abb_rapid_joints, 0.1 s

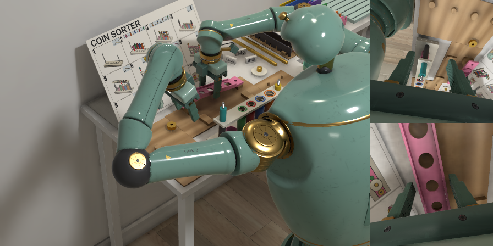R joints 109 10 -96 77 -117 103 125, 571 -12 39, 0 0 -100, -100 0 0, 58. L joints 128 76 -80 130 162 -113 9, 373 250 211, 1 -34 -94, 100 0 0, 55. Torso joints 184. Base. Camera -605 1068 1241, 59 -49 -64, -64 -77 0
T_ROB_R: MoveAbsJ [109.4,9.5,-96.5,76.7,-117.4,102.6,124.6], vmax, fine, tool0;
T_ROB_R: g_MoveTo 58.3;
T_ROB_L: MoveAbsJ [128.2,75.8,-80.2,130.5,161.9,-112.6,8.5], vmax, fine, tool0;
T_ROB_L: g_MoveTo 54.9;
Set_torso [184.4];
Set_base [0.0,0.0,0.0];

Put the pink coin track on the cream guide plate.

T_ROB_R: MoveAbsJ [109.5,9.6,-96.5,76.9,-117.3,102.6,124.4], vmax, fine, tool0;
T_ROB_R: g_MoveTo 25.8;
Set_base [0.0,0.1,0.0];
